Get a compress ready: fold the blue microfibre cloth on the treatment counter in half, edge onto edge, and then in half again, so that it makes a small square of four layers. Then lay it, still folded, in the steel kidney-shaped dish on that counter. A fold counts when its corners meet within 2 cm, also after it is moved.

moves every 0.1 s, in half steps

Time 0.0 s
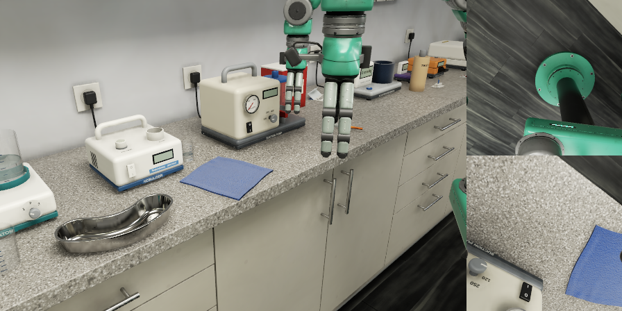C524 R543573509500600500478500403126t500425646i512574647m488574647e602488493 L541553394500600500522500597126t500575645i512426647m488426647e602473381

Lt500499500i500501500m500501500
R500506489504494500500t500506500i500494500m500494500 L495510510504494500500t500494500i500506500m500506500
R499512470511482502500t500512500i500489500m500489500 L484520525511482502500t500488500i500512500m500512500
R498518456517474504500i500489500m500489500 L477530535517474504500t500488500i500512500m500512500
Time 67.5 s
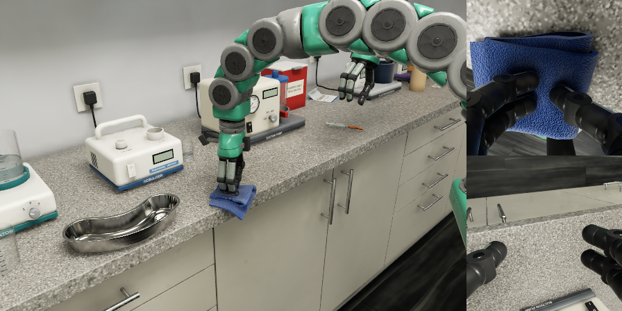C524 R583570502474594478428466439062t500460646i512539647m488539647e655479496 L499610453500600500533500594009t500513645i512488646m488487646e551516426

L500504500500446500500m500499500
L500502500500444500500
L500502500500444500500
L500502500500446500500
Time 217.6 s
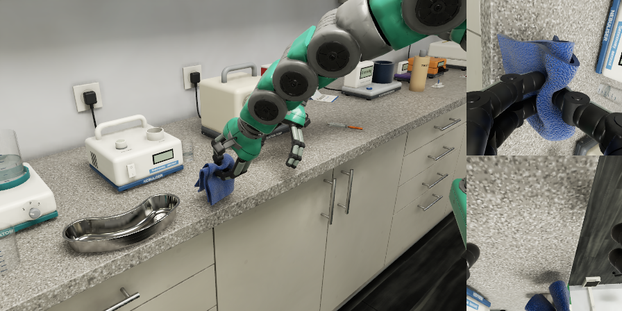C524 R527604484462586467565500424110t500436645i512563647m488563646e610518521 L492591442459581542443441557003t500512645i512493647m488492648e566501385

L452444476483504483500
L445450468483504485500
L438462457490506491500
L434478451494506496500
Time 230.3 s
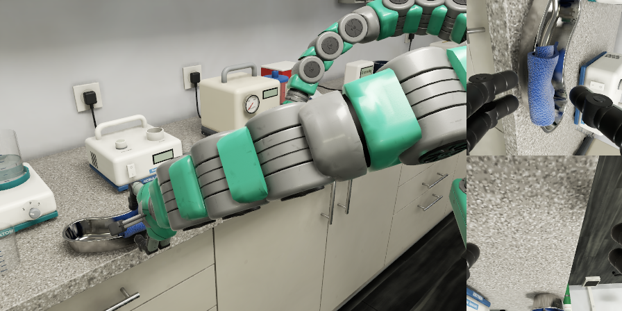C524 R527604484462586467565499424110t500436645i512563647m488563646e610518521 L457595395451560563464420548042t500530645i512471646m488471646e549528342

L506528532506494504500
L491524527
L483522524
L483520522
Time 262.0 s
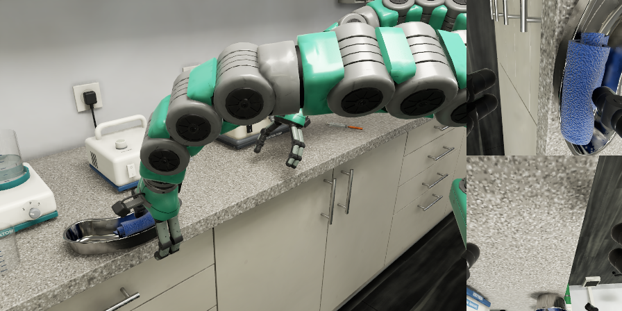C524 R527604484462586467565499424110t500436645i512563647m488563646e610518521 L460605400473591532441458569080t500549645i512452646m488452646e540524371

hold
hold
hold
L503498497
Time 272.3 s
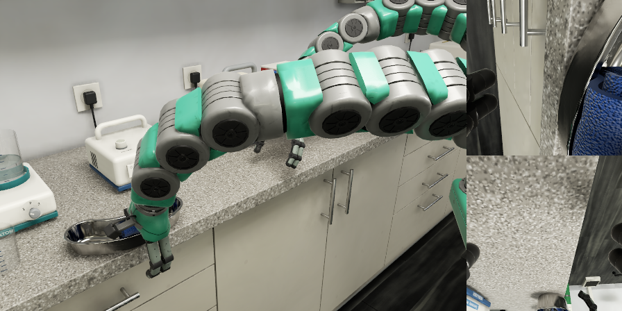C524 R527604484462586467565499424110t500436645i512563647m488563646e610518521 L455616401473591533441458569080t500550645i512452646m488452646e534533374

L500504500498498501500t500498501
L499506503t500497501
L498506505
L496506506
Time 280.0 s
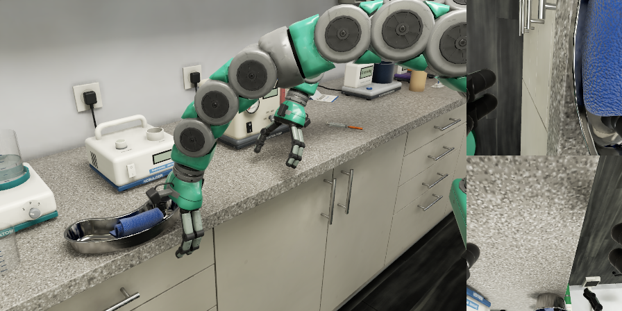C524 R527604484462586467565499424110t500436645i512563647m488563646e610518521 L467615411470595504437477574080t500549645i512452646m488452646e542517399

hold
L498500501
L501498504
L504494505
L509488507
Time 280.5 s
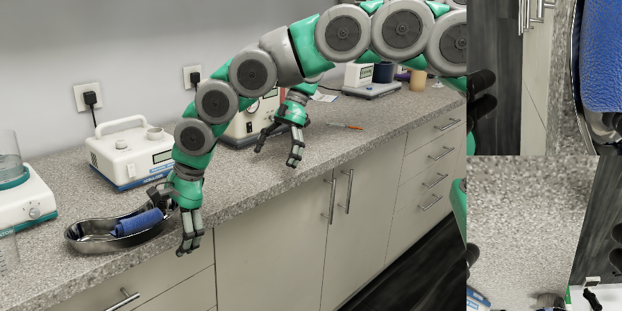C524 R527604484462586467565499424110t500436645i512563647m488563646e610518521 L467614412470595504437477574080t500549645i512452646m488452646e543517399

L512482508
L515474511
L516470513
L510478509
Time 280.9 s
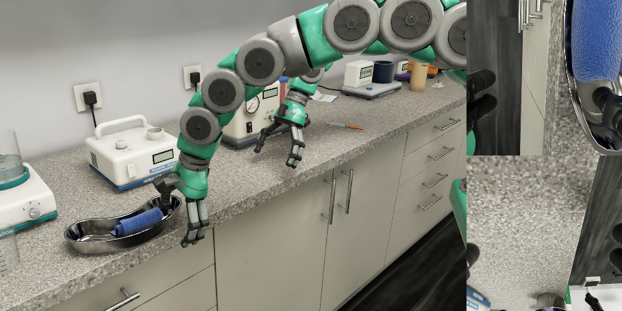C524 R527604484462586467565499424110t500436645i512563647m488563646e610518521 L470610414470595504437477574080t500549645i512452646m488452646e546514401

hold
hold
hold
L496474500
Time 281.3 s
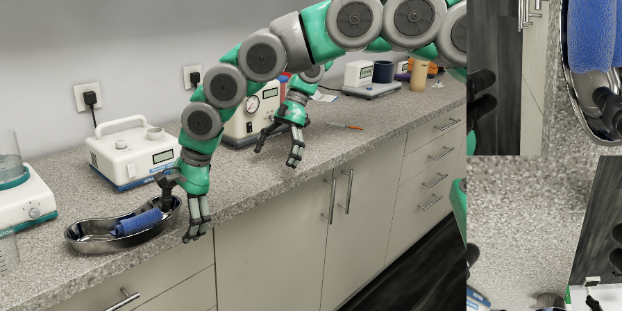C524 R527604484462586467565499424110t500436645i512563647m488563646e610518521 L471608414470595504437477574080t500549645i512452646m488452646e547513401

L490450497
L477442490504502500500
L462452480513504501500
L450470470525506499500
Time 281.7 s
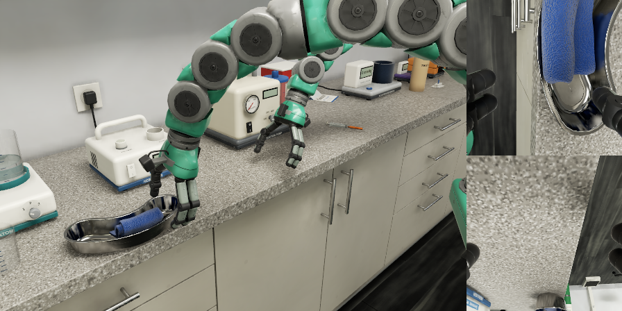C524 R527604484462586467565500424110t500436645i512563647m488563646e610518521 L465597412470595510438473574080t500549645i512452646m488452646e545509396

L438486462532508499500
L435506454532508499500
L438512455528506500500
L451518461
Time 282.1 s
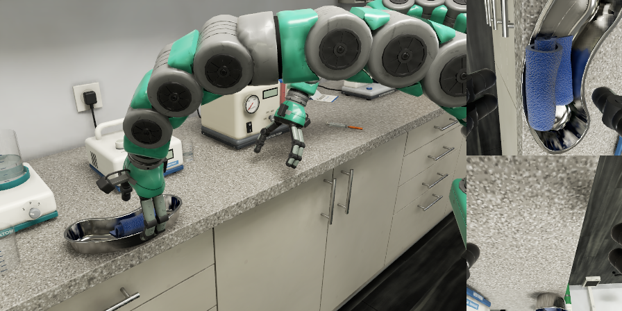C524 R527604484462586467565500424110t500436645i512563647m488563646e610518521 L452598404473591531441459569080t500549645i512452646m488452646e533516377

L461522470
L478516483502500499500
hold
hold
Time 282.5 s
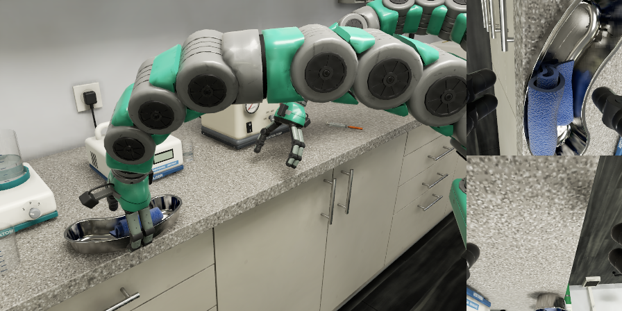C524 R527604484462586467565500424110t500436645i512563647m488563646e610518521 L448600400473591532441458569080t500549645i512452646m488452646e528522373

hold
L511514500499500503500
L519526499
L523528498
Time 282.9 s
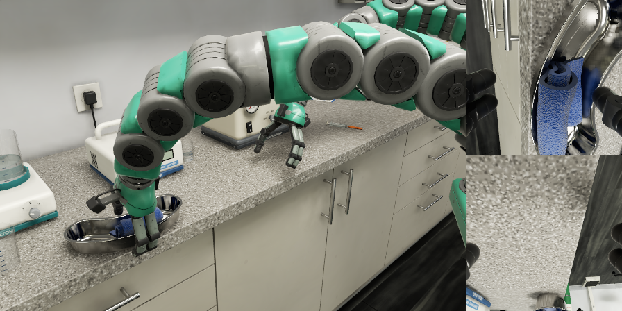C524 R527604484462586467565499424110t500436645i512563647m488563646e610518521 L451604400472591532442458569080t500549645i512452646m488452646e530521373

L519520495
L517510494
L513506491
L509504490
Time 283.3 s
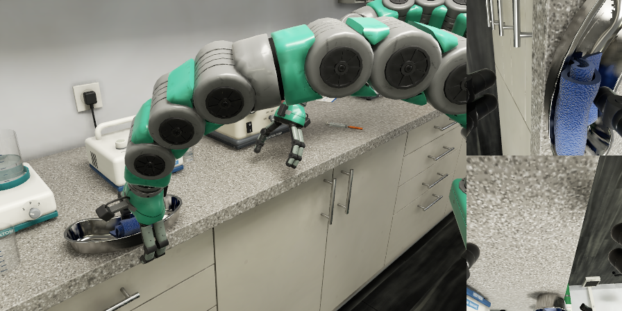C524 R527604484462586467565499424110t500436645i512563647m488563646e610518521 L454606399472591532442457569080t500549645i512452646m488452646e532520372

L508500488
L508498488
L508496488
L508496488
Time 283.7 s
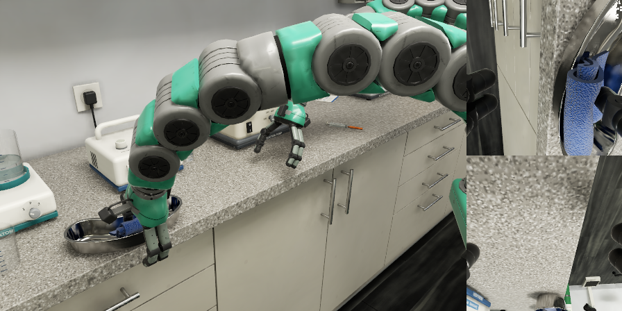C524 R527604484462586467565499424110t500436645i512563647m488563646e610518521 L456606396472590532442457569080t500549645i512452646m488452646e534519370

L508496488
L509496490
L509496490t500500501
L509496490
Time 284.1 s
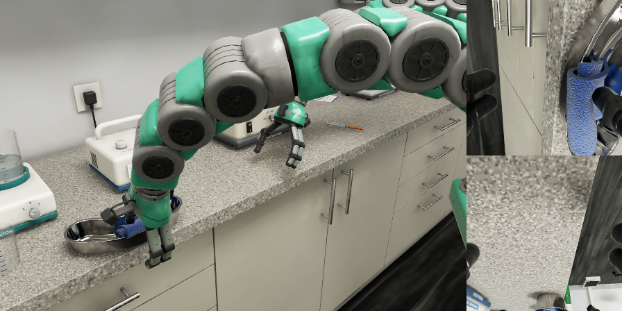C524 R527604484462586467565499424110t500436645i512563647m488563646e610518521 L457605395472590532442457569080t500550645i512452646m488452646e535517369

L508496493
L505498496
hold
hold
hold
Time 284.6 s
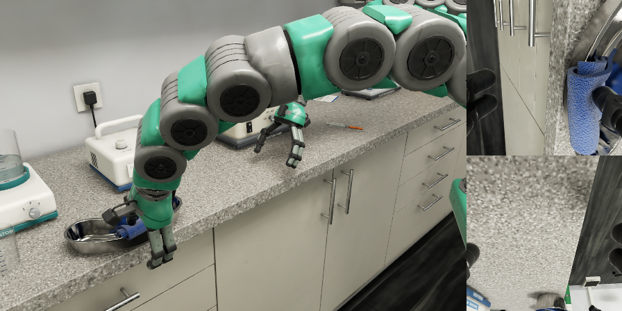C524 R527604484462586467565499424110t500436645i512563647m488563646e610518521 L458605393472591532442458569081t500550646i512452646m488452646e536517368

L500494500
L499486498
L496480500
L491478504501502497500
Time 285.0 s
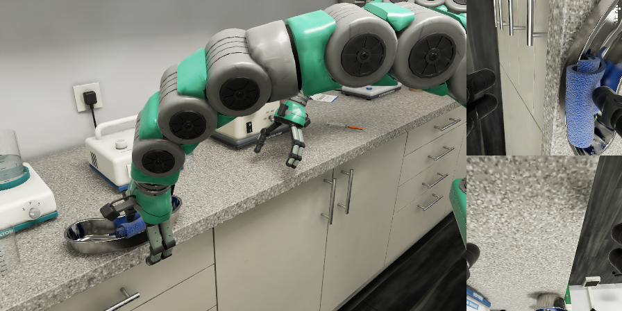C524 R527604484462586467565499424110t500436645i512563647m488563646e610518521 L458602393472591532442458569080t500550646i512452646m488452646e536516368

L478478504
L465480503500500500500
L457492499
L454502498
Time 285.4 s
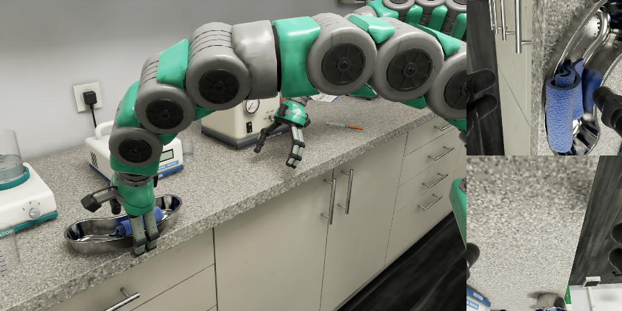C524 R527604484462586467565500424110t500436645i512563647m488563646e610518521 L450599394473591532442458569080t500550646i512452646m488452646e531518369

L454508498
L455512500
L465522498
L476524499
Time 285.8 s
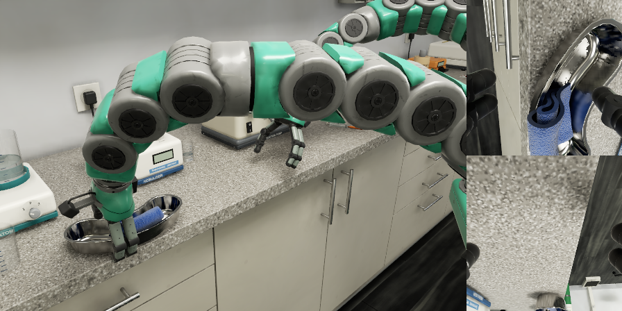C524 R527604484462586467565500424110t500436645i512563647m488563646e610518521 L442601394473591532442458569080t500550646i512452646m488452646e524527370

L487520499
hold
hold
hold
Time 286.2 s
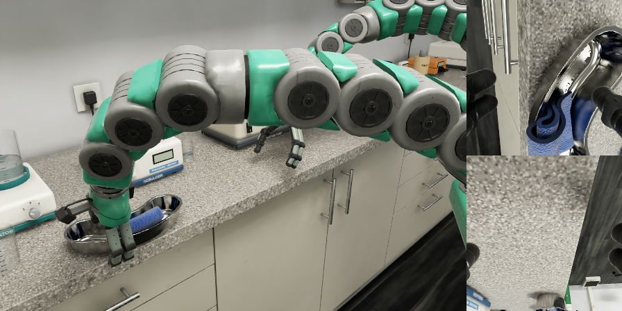C524 R527604484462586467565499424110t500436645i512563647m488563646e610518521 L441603394473591532442458569080t500550646i512452646m488452646e522529370

L504522500
L508542499
L511548500
L507540502
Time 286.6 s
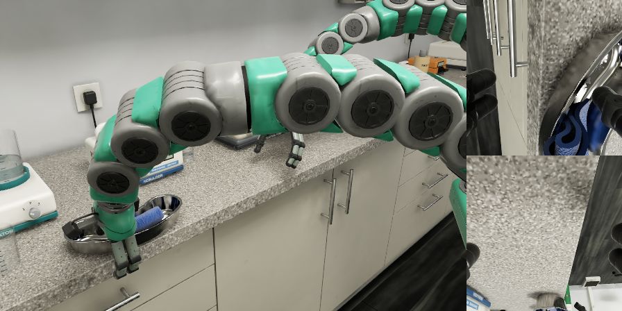C524 R527604484462586467565499424110t500436645i512563647m488563646e610518521 L442611393473591532442458569080t500550646i512452646m488452646e522531369

L505530502
L508524503
L506512504
L507504506
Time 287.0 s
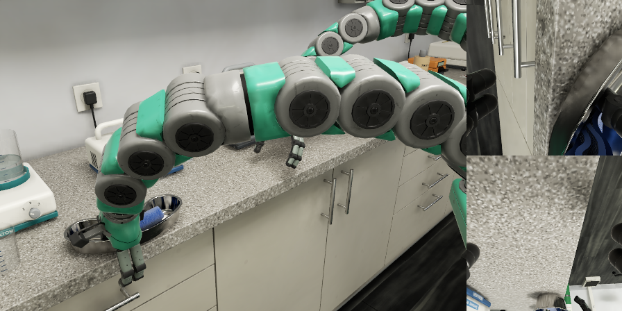C524 R527604484462586467565499424110t500436645i512563647m488563646e610518521 L444615394473591532442458569080t500550646i512452646m488452646e523532370

L505500507
L507502506
L507504506
L507504506
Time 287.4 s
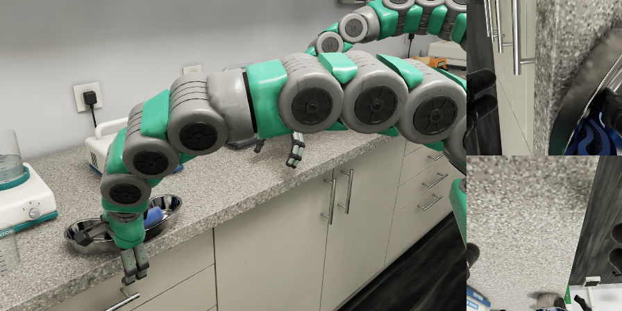C524 R527604484462586467565499424110t500436645i512563647m488563646e610518521 L445615395473591532442458569080t500550646i512452646m488452646e524531370

L507502506
L508502505
hold
hold
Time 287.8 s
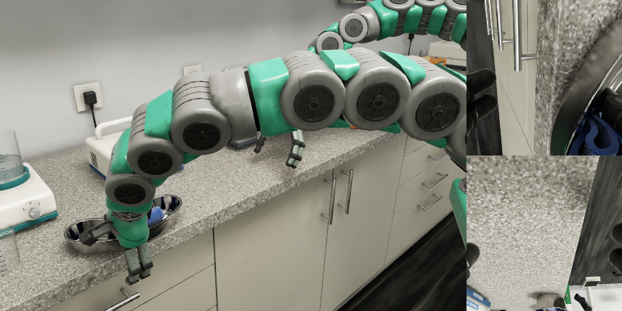C524 R527604484462586467565499424110t500436645i512563647m488563646e610518521 L446616396473591532442458569080t500550646i512452646m488452646e524530371

hold
L497500499
L494500496
L491500493
L488498492
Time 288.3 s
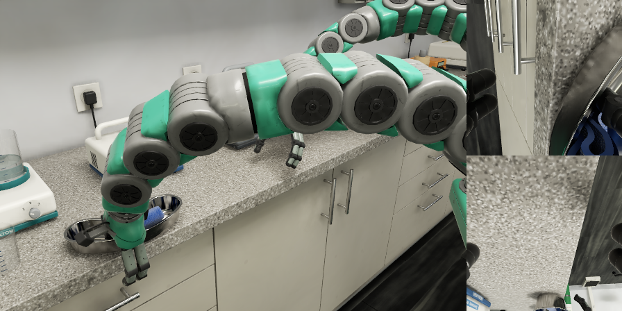C524 R527604484462586467565499424110t500436645i512563647m488563646e610518521 L445616395473591532442458569080t500550646i512452646m488452646e524531370

L487494490
L486488491
L486476492
L488462496
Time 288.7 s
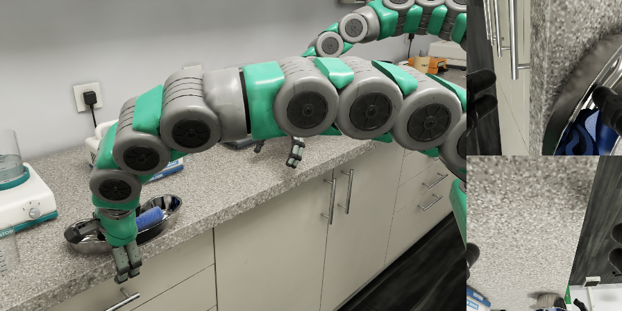C524 R527604484462586467565500424110t500436645i512563647m488563646e610518521 L442612394473591532442458569080t500550646i512452646m488452646e522532370

L491454499
L494454500
L496468500
L500488500
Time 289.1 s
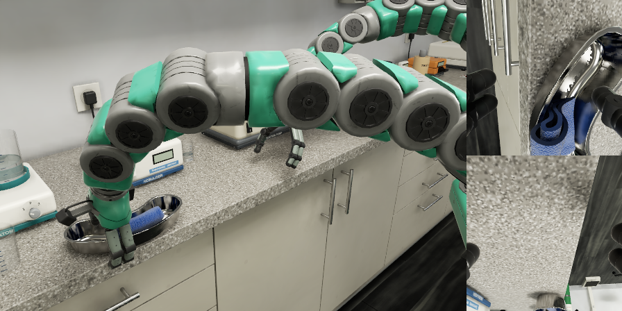C524 R527604484462586467565499424110t500436645i512563647m488563646e610518521 L441604393473591532442458569080t500550646i512452646m488452646e522529370

L501500502
hold
hold
hold
L513514510
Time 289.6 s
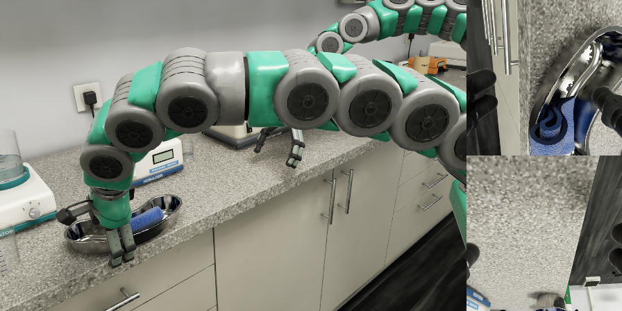C524 R527604484462586467565499424110t500436645i512563647m488563646e610518521 L441604394473591532442458569080t500550646i512452646m488452646e522529370

L523528521
L526532524
L522530519
L518526514
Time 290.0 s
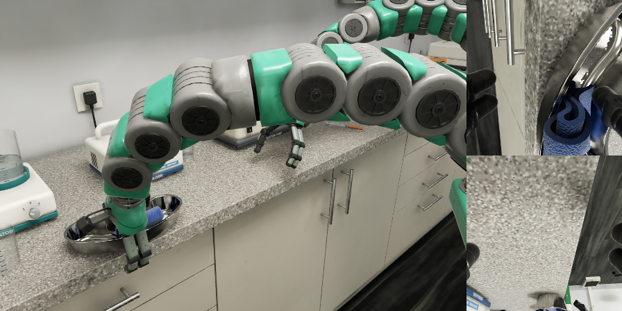C524 R527604484462586467565499424110t500436645i512563647m488563646e610518521 L446611398473591532442458569080t500550646i512452646m488452646e525528372

L509518507
L507514502
L506510498
L503506497
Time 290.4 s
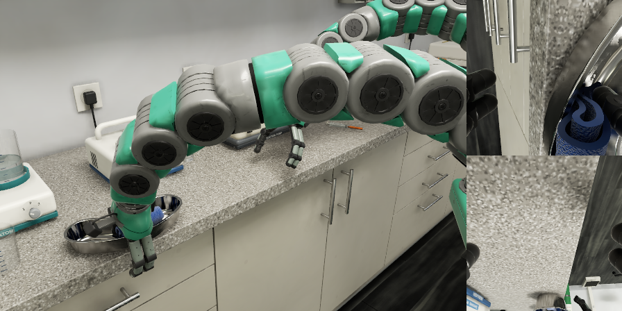C524 R527604484462586467565499424110t500436645i512563647m488563646e610518521 L448614399473591532442458569080t500550646i512452646m488452646e526528372

L503504497
L503504497
L503504497
L503504497
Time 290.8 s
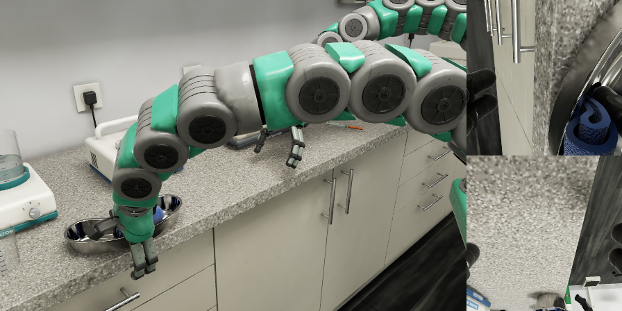C524 R527604484462586467565499424110t500436645i512563647m488563646e610518521 L448615398473591532442458569080t500550646i512452646m488452646e526528372

hold
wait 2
L498500501t500499499
L498496501
L496492501
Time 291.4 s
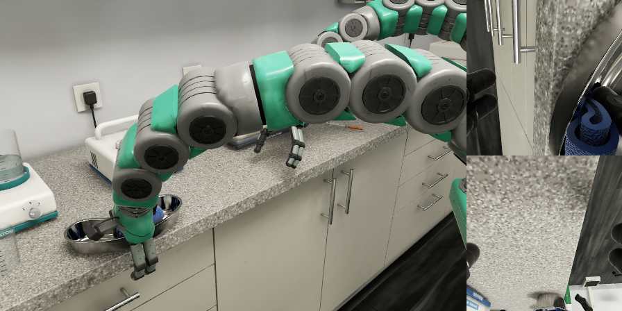C524 R527604484462586467565499424110t500436645i512563647m488563646e610518521 L448615398473591532442458569080t500549645i512452646m488452646e526528372

L496488501
L492482501
L489478498
L480474488
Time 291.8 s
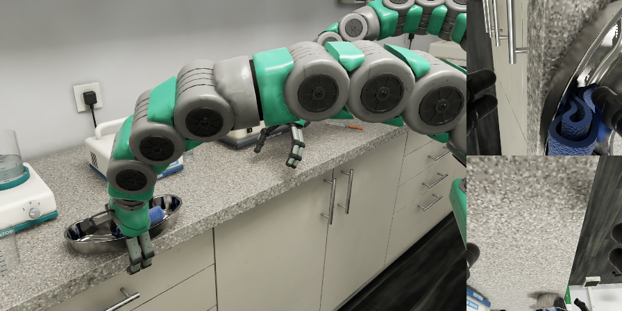C524 R527604484462586467565500424110t500436645i512563647m488563646e610518521 L447611398473591532442458569079t500549645i512452646m488452646e526527372

L473472480
L471470479
L478474483
L487484490
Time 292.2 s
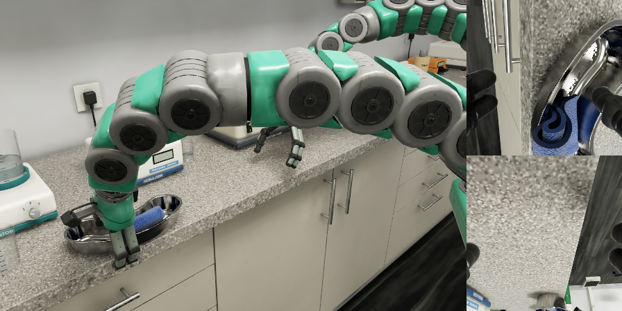C524 R527604484462586467565500424110t500436645i512563647m488563646e610518521 L441605394473591532442458569079t500549645i512452646m488452646e522529370

hold
hold
L500502500
hold
L500500500
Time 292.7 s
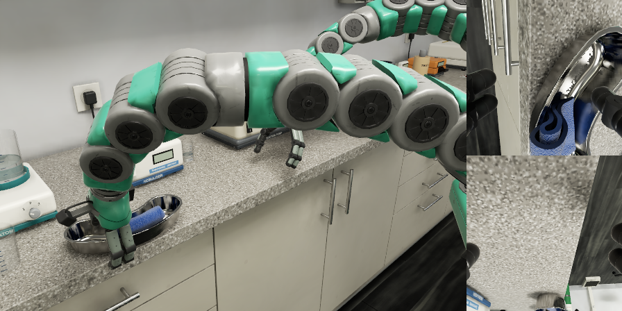C524 R527604484462586467565499424110t500436645i512563647m488563646e610518521 L441604394473591532442458569079t500549645i512452646m488452646e522530370

L502486499
L504464494503500501500
L508440486506500504500
L513424478507500506500
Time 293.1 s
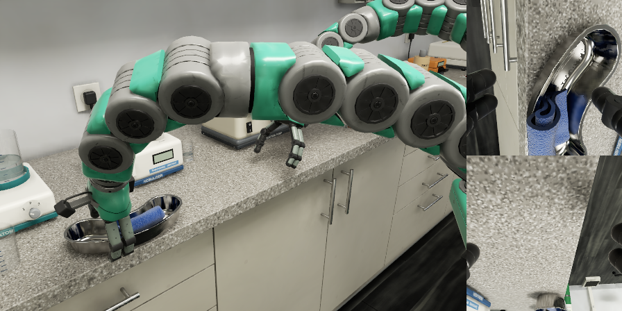C524 R527604484462586467565499424110t500436645i512563647m488563646e610518521 L442598392472590534442456569079t500549645i512452646m488452646e524526368

L525422469507500506500
L538430460507500506500
L550440451508500505500
L554446447508500505500
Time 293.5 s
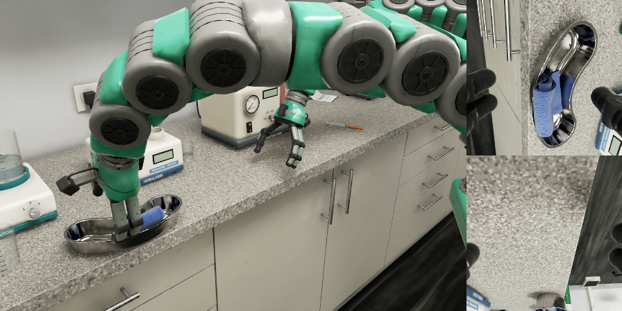C524 R527604484462586467565499424110t500436645i512563647m488563646e610518521 L449583385467586538444450566079t500549645i512452646m488452646e534514360

L558448445507500506500
L557452448506500504500
L549456455506500504500
L539464461505500502500
